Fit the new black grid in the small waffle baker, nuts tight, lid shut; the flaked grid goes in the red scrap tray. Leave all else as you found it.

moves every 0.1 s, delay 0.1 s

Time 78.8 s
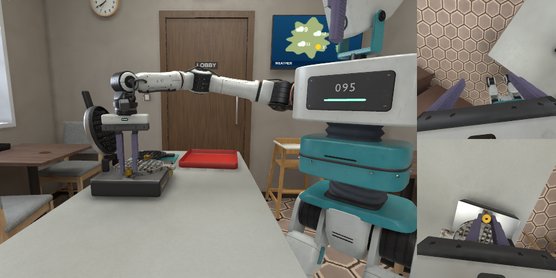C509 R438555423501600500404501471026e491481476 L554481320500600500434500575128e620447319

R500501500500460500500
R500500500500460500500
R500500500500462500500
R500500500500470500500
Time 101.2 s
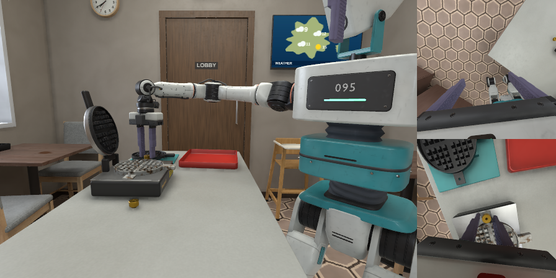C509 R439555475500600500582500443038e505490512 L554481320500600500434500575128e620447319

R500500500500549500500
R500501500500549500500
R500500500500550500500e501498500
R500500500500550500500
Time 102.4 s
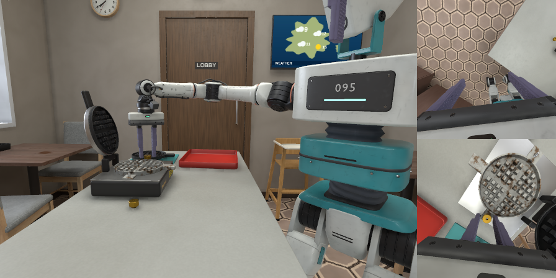C509 R439555475500600500404500473038e505489512 L554481320500600500434500575128e620447319

R499501500501550500500
R500500500500549500500
R500499500499546500500
R500500500500529500500
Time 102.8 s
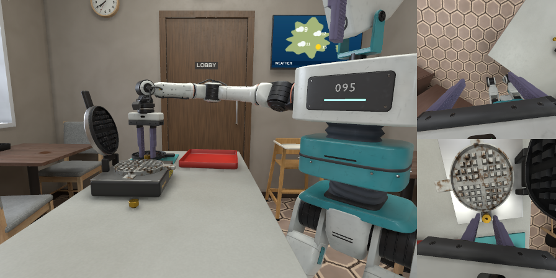C509 R439555475500600500411500546038e505490512 L554481320500600500434500575128e620447319

hold
R500500499500501500500
hold
R500500500500500500462
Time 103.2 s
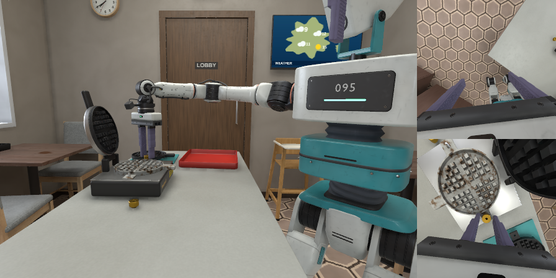C509 R439555475500600500420500560038e505490512 L554481320500600500434500575128e620447319

hold
hold
hold
hold
hold
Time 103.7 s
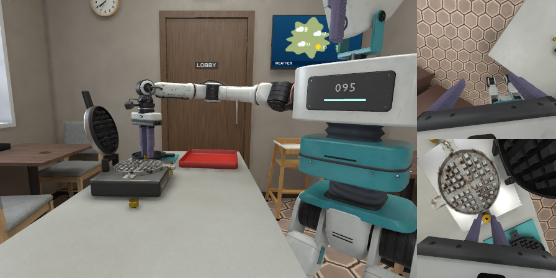C509 R439555475500600500420500560026e505490512 L554481320500600500434500575128e620447319

R500500500500497500500
R500500500500482500500
R500500500500467500500
R500499500500461500500e500497499
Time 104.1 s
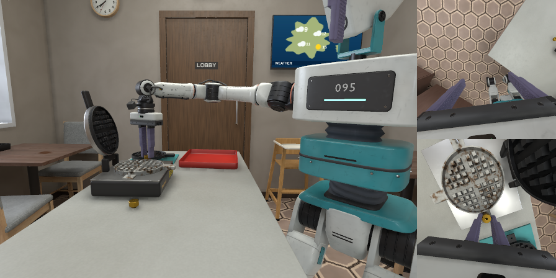C509 R439555475500600500407500538026e505490512 L554481320500600500434500575128e620447319

R501499500500460500500
R501499501500459500500
R501500501500459499500
R501500501500459500500
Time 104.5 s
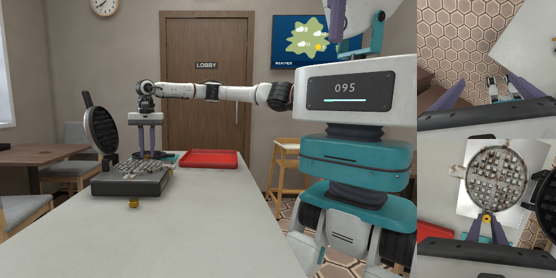C509 R439555475500600500403500477026e505489512 L554481320500600500434500575128e620447320

R501500501500461500500
R500500501500469499500
R500500501500475500500
R501500501500471500500
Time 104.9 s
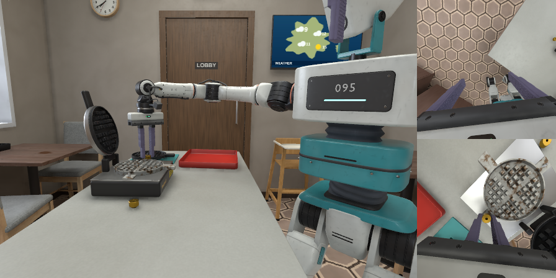C509 R439555475500600500425500433026e505490511 L554481320500600500434500575128e620447320

R501500501501463500500
R501499501501459500500e501497500
R501499501500458500500
R501499502500458500500
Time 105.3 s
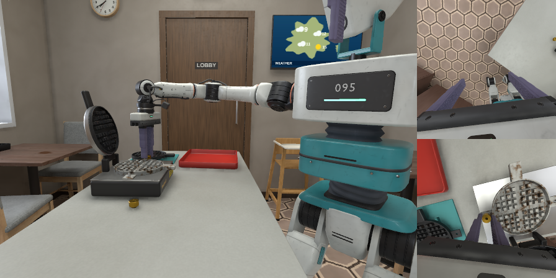C509 R439555475500600500476500403026e505489512 L553481320500600500434500575128e620447319

R501500502500458500500
R501500501500458500500
R501500501501458500500
R501500501501457500500
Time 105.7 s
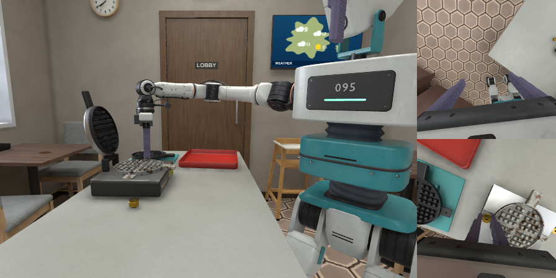C509 R439555475499600500539500408026e505490512 L554481320500600500434500575128e620447319

R501500501501457500500
R501500502501458500500
R501500502501458500500
R501500502501458500500e500498499
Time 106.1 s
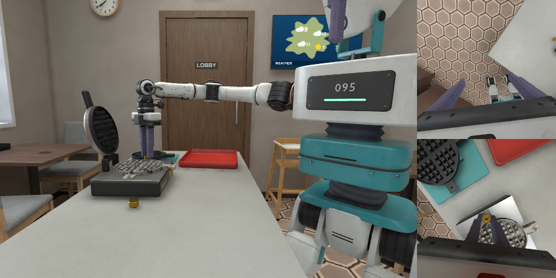C509 R439555475499600499587500450026e505490512 L553481320500600500434500575128e620447319

R501500502501458500500
R501500501501458500500
R501500501501460500500
R500500501501468500500
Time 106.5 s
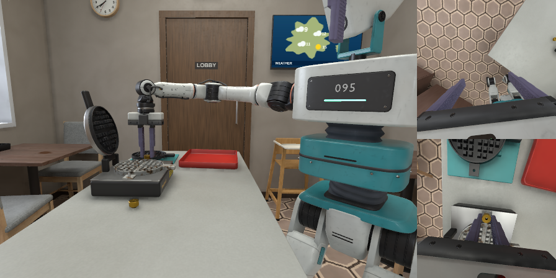C509 R439555475500600499599500510026e505490512 L554481320500600500434500575128e620447320

R500500501500475500500
R500500501500471500500
R500500502500464500500
R500500502500460500500e501497500
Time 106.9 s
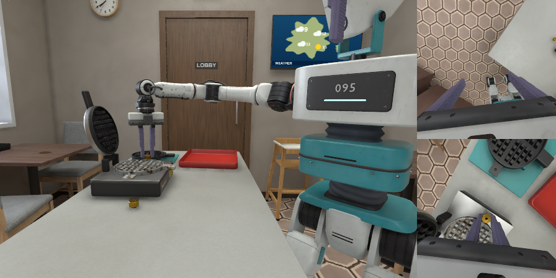C509 R439555475500600499584500554026e505490512 L554481320500600500434500575128e620447320

R500500502500460501500
R500500501500460501500
R500500501500459500500
R500500501500459500500
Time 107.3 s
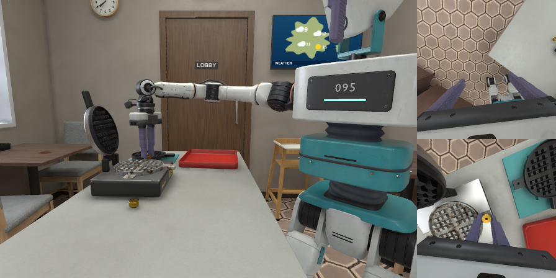C509 R439555475500600499537501593026e505490512 L554481320500600500434500575128e620447319

R500500501500459500500
R500499501500459500500
R500499501500462500500
R500499500500477500500
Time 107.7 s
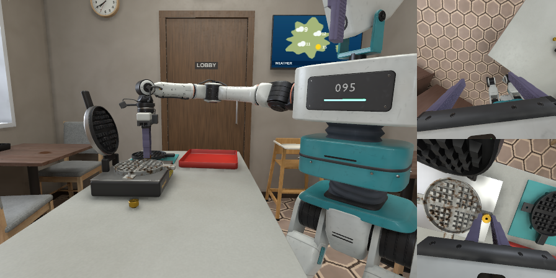C509 R439555475501600500477501597026e505490512 L554481320500600500434500575128e620447319

R500499500500492500500
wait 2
R500499500500500500515
R500499500500500500512
hold
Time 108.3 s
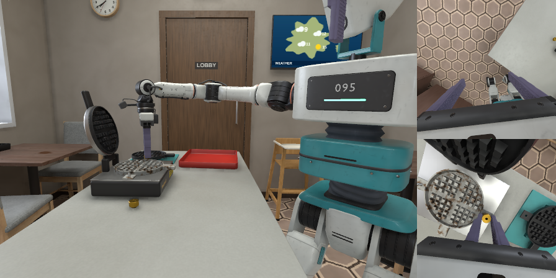C509 R439555475501600500470501595026e505490512 L554481320500600500434500575128e620447319

hold
R500500500
hold
R500500500500504500500
R500500500500521500500
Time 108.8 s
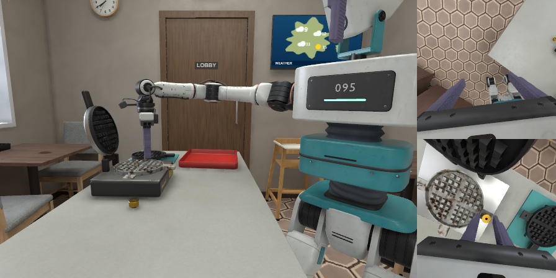C509 R439555475501600500471501596038e505490511 L554481320500600500434500575128e620447319

R500500500500539500500
R500500500500548500500e501498500
R500500500500550500500
R500500500500550500500
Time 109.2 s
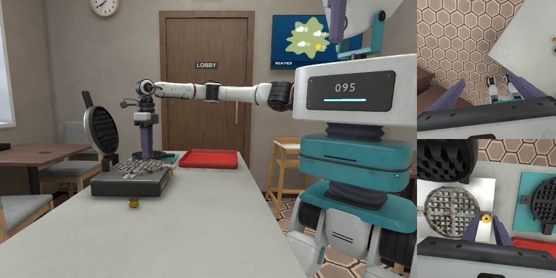C509 R439555475500600499529501596038e505490512 L554481320500600500434500575128e620448320

R500501500500549500500
R500500500500549500500
R501500500500550500500
R501500500500550500500e501497500
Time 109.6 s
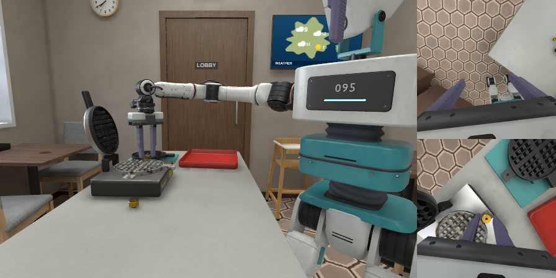C509 R439555475500600500587500550038e505490512 L554481320500600500434500575128e620447320

R500500500500549500500
R500500500500549500500
R500501501500549500500
R500500500500550500500
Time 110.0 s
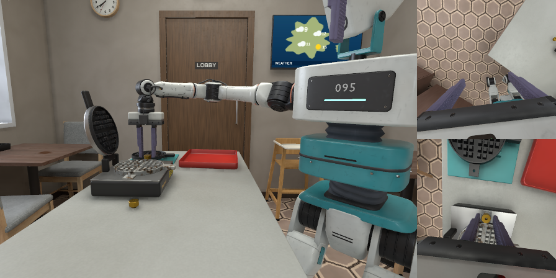C509 R439555475500600500597500477038e505490512 L554481320500600500434500575128e620447320

R500500500500550500500
R500501500500549500500
R500500500500549500500
R500500500500550500500e500497499
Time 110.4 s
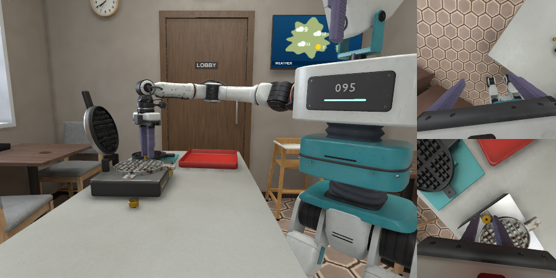C509 R439555475500600500556500417038e505490512 L554481320500600500434500575128e620447320

R500500500500550500500
R499499500500549501500
R499500500501549500500
R500500500500550500500
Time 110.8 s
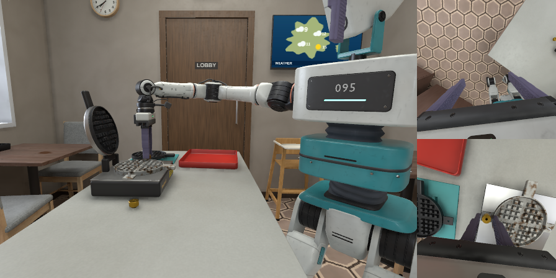C509 R439555475500600500484500401038e505489511 L554481320500600500434500575128e620447320

R500499500500550500500
R500499500500549500500
R500500499500549500500
R500500500500550500500e501497500
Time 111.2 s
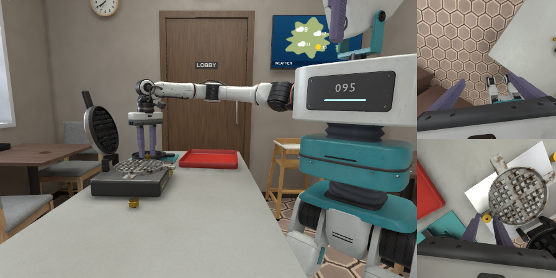C509 R439555475500600500420500439038e505490511 L554481320500600500434500575128e620447320

R500500500500550500500
R500500500500549500500
R500501500500549500500
R500501500500550500500
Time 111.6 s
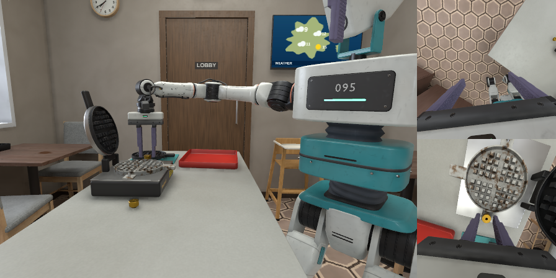C509 R439555475500600500401500510038e505489512 L554481320500600500434500575128e620447319

R500500500500546500500
R500500500500528500500
R500500500500510499500
hold
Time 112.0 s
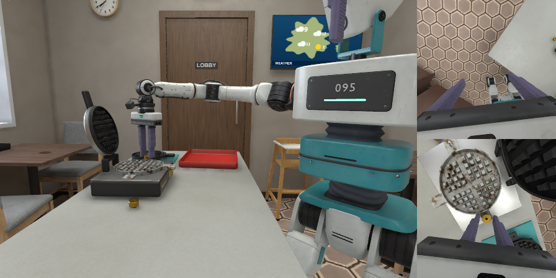C509 R439555475500600500420500560038e505490511 L554481320500600500434500575128e620447319

hold
hold
R500500501500500501462
hold
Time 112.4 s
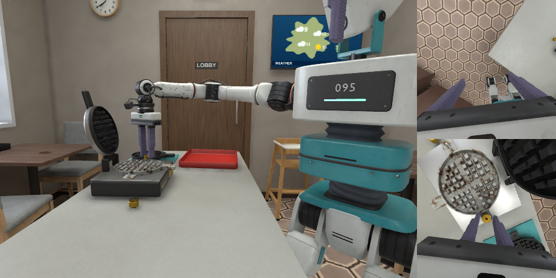C509 R439555475500600500420500560038e505490512 L554481320500600500434500575128e620447319

hold
hold
hold
hold
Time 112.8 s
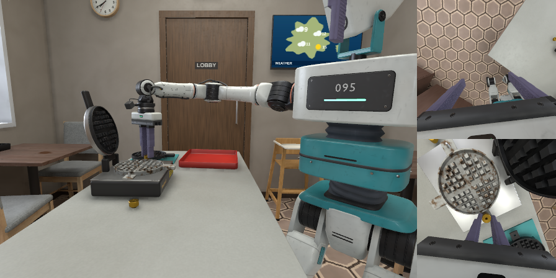C509 R439555475500600500420500560026e505490512 L554481320500600500434500575128e620447319

R500500500500497500500
R500500500500482500500
R500500500500467500500
R500500500500461500500
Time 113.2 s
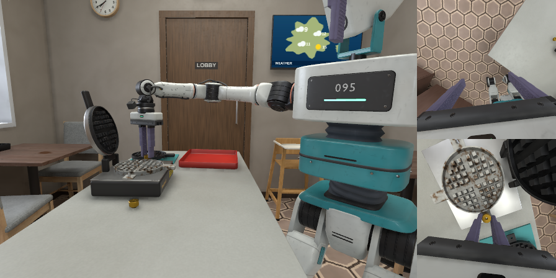C509 R439555475500600500407500537026e505490512 L554481320500600500434500575128e620447319

R501500500500460500500e501497500
R501500500500459500500
R501500500500459500500
R501500500500459500500
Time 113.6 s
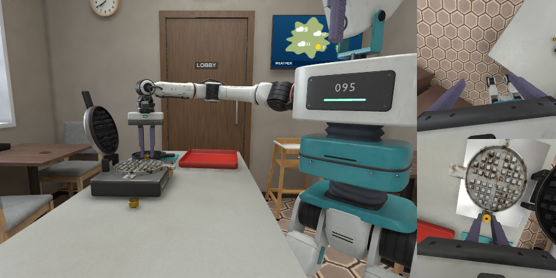C509 R439555475500600500403500477026e505489512 L553481320500600500434500575128e620447319

R501500500500460500500
R501500500500468500500
R501500500500476500500
R502499500500471500500
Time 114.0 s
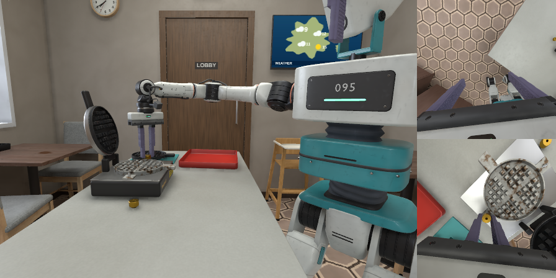C509 R439555475500600500425500434026e505489511 L553481320500600500434500575128e620447319

R502499501500463500500
R502500500500459500500
R502500500500458500500
R502500500500457500500e501497500
